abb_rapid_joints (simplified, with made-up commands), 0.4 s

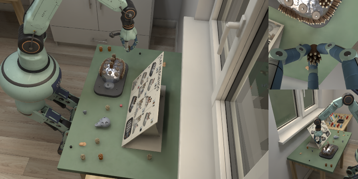R joints -20 17 106 -5 47 -62, 425 156 172, 1 1 -100, 9 100 1, 13, tips 0 -13 146, 13 8 146, -13 7 146. Torso joints 205. Base. Camera 583 -963 1210, -7 62 -78, 99 13 2
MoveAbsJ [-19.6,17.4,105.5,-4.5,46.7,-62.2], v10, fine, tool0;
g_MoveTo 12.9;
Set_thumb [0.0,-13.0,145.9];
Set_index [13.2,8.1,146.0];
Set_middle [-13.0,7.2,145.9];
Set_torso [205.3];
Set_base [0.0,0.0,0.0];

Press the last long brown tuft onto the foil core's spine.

MoveAbsJ [-12.8,8.8,118.5,-3.3,42.5,-69.6], v300, fine, tool0;
g_MoveTo 0.0;
Set_thumb [0.0,4.2,136.0];
Set_index [-8.6,-4.7,131.2];
Set_middle [9.0,-5.1,131.1];
